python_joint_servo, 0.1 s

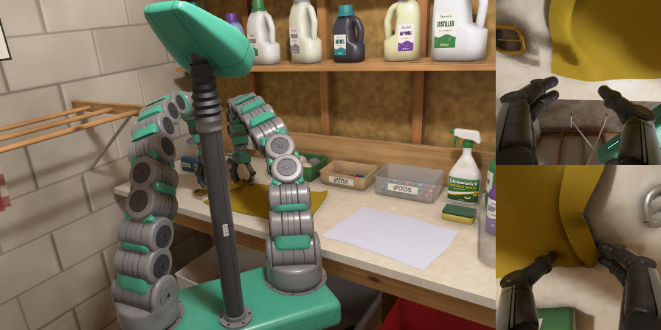R joints 21 15 -12 13 17 26 -40, 722 -262 22, 1 1 -100, 83 56 2, 61, tips 0 -40 145, 12 38 147, -12 38 147. L joints -44 12 11 15 -17 28 67, 585 -93 92, -3 -2 -100, -83 -56 4, 59, tips 0 39 146, 12 -38 147, -12 -37 146. Camera -921 160 701, 91 -25 -34, -30 -95 -10
right.servo_j([0.366, 0.269, -0.213, 0.225, 0.305, 0.461, -0.705])
right.gripper.move(0.061)
right.move_thumb(0.000, -0.040, 0.145)
right.move_index(0.012, 0.038, 0.147)
right.move_middle(-0.012, 0.038, 0.147)
left.servo_j([-0.772, 0.206, 0.198, 0.259, -0.289, 0.491, 1.169])
left.gripper.move(0.059)
left.move_thumb(0.000, 0.039, 0.146)
left.move_index(0.012, -0.038, 0.147)
left.move_middle(-0.012, -0.037, 0.146)

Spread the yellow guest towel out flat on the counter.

right.servo_j([0.364, 0.270, -0.213, 0.228, 0.306, 0.457, -0.706])
right.move_thumb(0.000, -0.039, 0.145)
left.gripper.move(0.060)
left.move_index(0.012, -0.039, 0.147)
left.move_middle(-0.012, -0.038, 0.146)
